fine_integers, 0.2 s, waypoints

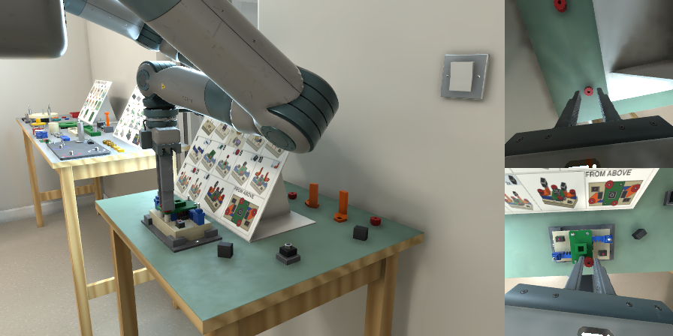R 298 -36 81, 0 -1 -100, -19 -98 1, 23. L 670 206 43, 0 0 -100, -100 7 0, 40. Base. Camera -1 -801 367, 55 80 -25, 83 -56 0
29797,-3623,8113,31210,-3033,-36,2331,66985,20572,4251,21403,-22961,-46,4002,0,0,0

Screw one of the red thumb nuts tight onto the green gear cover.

29790,-3720,8062,31267,2296,-36,3831,66985,20531,4267,21404,-22962,-49,4002,8,-10,-4
